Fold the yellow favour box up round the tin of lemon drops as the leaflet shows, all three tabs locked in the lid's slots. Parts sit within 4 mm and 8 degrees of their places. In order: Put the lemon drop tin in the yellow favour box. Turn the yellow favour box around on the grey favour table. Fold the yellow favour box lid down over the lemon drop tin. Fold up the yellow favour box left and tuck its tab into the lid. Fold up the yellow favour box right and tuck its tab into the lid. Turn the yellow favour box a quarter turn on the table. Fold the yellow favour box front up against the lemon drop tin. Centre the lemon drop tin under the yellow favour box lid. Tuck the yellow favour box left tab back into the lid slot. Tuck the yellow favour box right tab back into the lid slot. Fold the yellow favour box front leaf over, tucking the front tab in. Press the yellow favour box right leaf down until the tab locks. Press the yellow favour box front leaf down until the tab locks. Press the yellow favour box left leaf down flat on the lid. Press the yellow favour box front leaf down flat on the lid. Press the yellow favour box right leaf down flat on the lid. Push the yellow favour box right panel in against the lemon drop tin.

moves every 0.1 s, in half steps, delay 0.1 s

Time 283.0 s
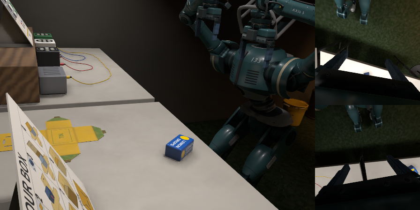C521 R556543579500600500549500413110e543523644 L592554517500600500549500413110e664517503

hold
B501501500
B502504499
B505508498
B507512498
B510516497
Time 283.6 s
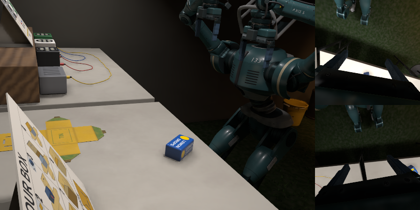C521 R556543577500600500549500413110e543523641 L592554515500600500549500413110e664517500

B512520496
B515523496
B517527495
B518530494
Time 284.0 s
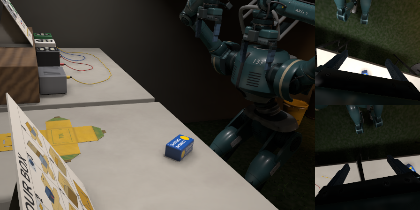C521 R556543569500600500548500412110e543523634 L591554507500600500548500412110e663517492

B520532494
B521534494
B523536493
B523538492
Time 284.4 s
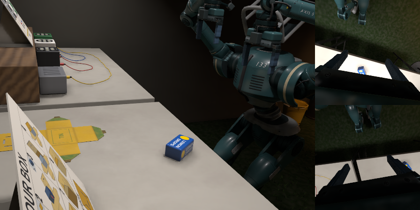C521 R554543555500600500546500411110e542523621 L588554492500600500547500412110e660517476

B524539493
B525540493
B525540492
B525540492
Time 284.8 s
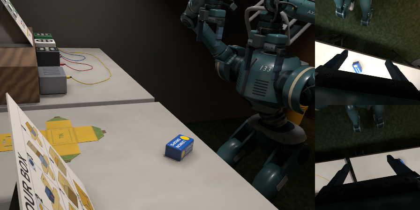C521 R552543536500600500544500410110e541523599 L584554472500600500545500411110e655517452

B525540492
B524539493
B523537493
B522535493
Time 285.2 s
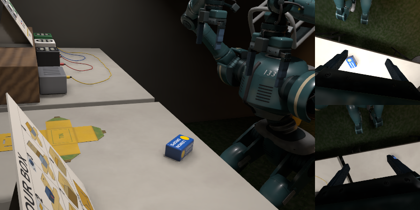C521 R549543518500600500542500409110e540523582 L580554454500600500543500410110e651517432

B521533494
B519531494
B518529495
B516526495
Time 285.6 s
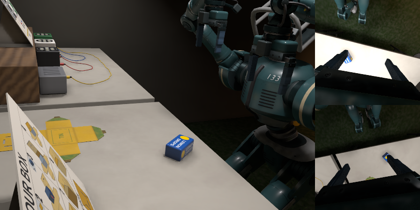C521 R547543504500600500540500409110e539523569 L577554439500600500541500409110e647517417

B514522496
B511518496
B508514497
B506510498
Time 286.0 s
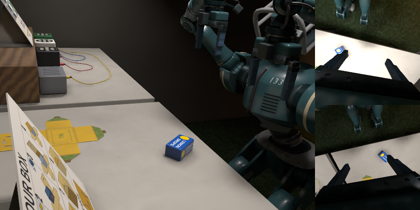C521 R545543495500600500540500408110e538523562 L574554430500600500540500408110e645517409

B504506499
B503503500
B510501500
B523500500
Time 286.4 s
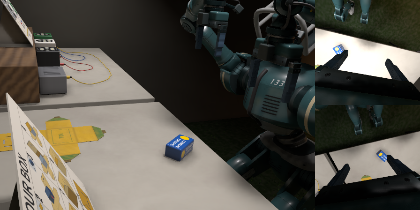C521 R544543492500600500539500408110e538523558 L573554427500600500540500408110e644517405

B539500500
B551500501
B559500501
B560500501
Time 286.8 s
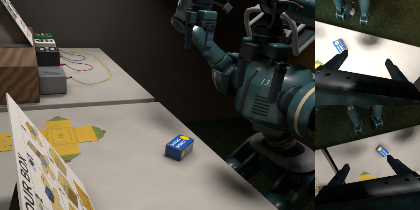C521 R532543487500600500539500408110e525523553 L561554421500600500540500408110e631517400

B557500501
B549500501
B536500501
B520500500
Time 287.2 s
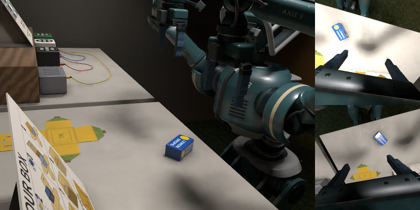C521 R508543476500600500540500408110e500523542 L537554411500600500540500408110e606517389

hold
hold
hold
hold
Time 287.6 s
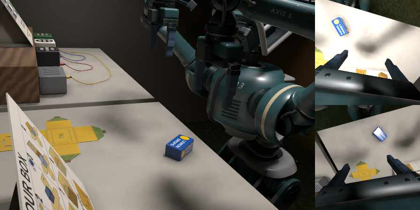C521 R505543475500600500540500408110e498523541 L535554410500600500540500408110e605517389

hold
hold
hold
R503504497500498500500
R508510494500496500497e506494502
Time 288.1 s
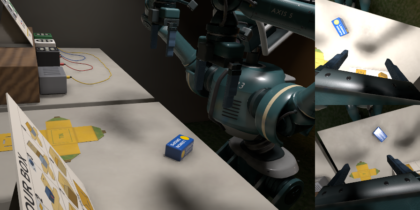C521 R505543475500600500540500408110e499523541 L535554410500600500540500408110e605517389

R516522488500490500500e510488504
R524534482500486500497e511486502
R533546475500480500500e514486496
R538556469500478500496e509494490
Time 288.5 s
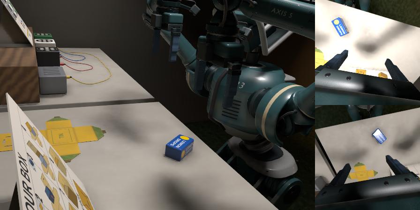C521 R508547473500600500545500411104e500521542 L535554410500600500540500408110e605517389

R538564469500474500500
R537568471500474500496
R534572474499472499500e484518475
R531576474499472499496
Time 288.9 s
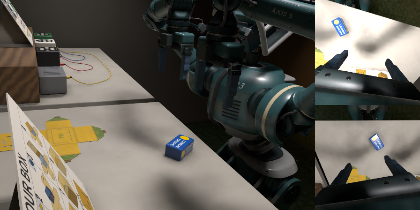C521 R516560467499600501560501420096e500522538 L535554410500600500540500408110e605517389

R527578476500472500500
R524578476500474500496
R523576480500476500500e487526472
R520576483500478500496
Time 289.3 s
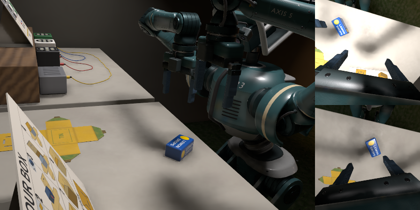C521 R522576462500600500575501434088e496527532 L535554410500600500540500408110e605517389

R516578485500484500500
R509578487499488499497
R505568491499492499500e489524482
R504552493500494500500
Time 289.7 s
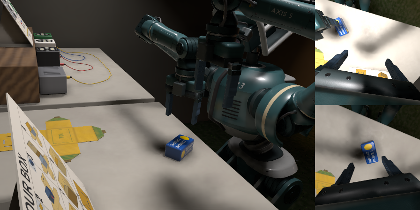C521 R525592458500600500583501444081e493533526 L535554410500600500540500408110e605517389

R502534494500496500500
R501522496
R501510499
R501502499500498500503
